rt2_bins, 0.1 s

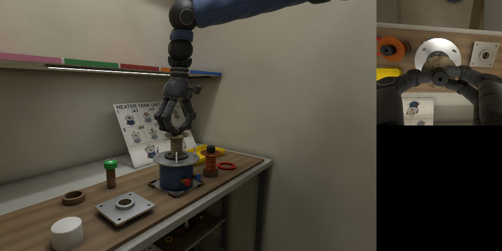R 877 -200 197, 1 6 -100, 0 100 6, 21, tips 0 -23 158, 15 20 160, -15 21 161. Base. Camera 369 310 344, 66 -73 -17, -74 -67 1

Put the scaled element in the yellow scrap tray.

0 129 125 145 128 128 128 245 128 128 128 128 128 128 128 128 128 128 128 128
